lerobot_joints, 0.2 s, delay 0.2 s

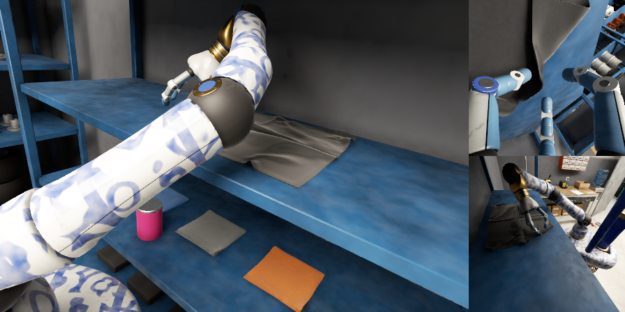R joints -13 60 99 61 -26 103 -75, 256 425 1263, -62 15 -77, -76 13 64, 50, tips 0 -33 147, 29 16 146, -29 16 147. Torso joints 591. Camera 295 -276 1424, 15 91 -39, 99 -13 10
{"j1.pos": -13.0, "j2.pos": 59.8, "j3.pos": 99.1, "j4.pos": 61.3, "j5.pos": -25.7, "j6.pos": 103.2, "j7.pos": -75.5, "grip.pos": 35, "thumb_x.pos": 0.0, "thumb_y.pos": -33.0, "thumb_z.pos": 146.6, "index_x.pos": 28.8, "index_y.pos": 16.1, "index_z.pos": 146.4, "middle_x.pos": -28.7, "middle_y.pos": 16.3, "middle_z.pos": 146.8, "t1.pos": 591.4}

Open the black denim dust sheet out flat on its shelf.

{"j1.pos": -7.9, "j2.pos": 59.3, "j3.pos": 101.0, "j4.pos": 69.9, "j5.pos": -24.1, "j6.pos": 98.2, "j7.pos": -73.3, "grip.pos": 35, "thumb_x.pos": 0.0, "thumb_y.pos": -33.5, "thumb_z.pos": 146.5, "index_x.pos": 28.9, "index_y.pos": 16.0, "index_z.pos": 146.4, "middle_x.pos": -28.9, "middle_y.pos": 16.3, "middle_z.pos": 146.7, "t1.pos": 591.4}
